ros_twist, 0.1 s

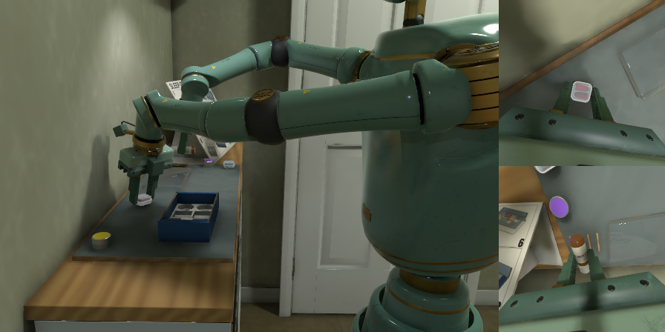R 615 -382 75, 23 -19 -96, 1 98 -19, 22. L 661 -65 34, 20 -19 -96, -68 -73 0, 34. Base. Camera 424 818 349, -1 -96 -26, -100 1 1

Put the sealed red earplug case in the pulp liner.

right_twist: {linear: {x: -0.007, y: 0.049, z: 0.016}, angular: {x: 0.08, y: 0.06, z: 0.00}}
right_gripper: {position: 0.016}
left_twist: {linear: {x: -0.029, y: 0.037, z: 0.073}, angular: {x: 0.00, y: 0.00, z: 0.00}}
left_gripper: {position: 0.032}
cmd_vel: {linear: {x: 0.000, y: 0.000}, angular: {z: 0.00}}
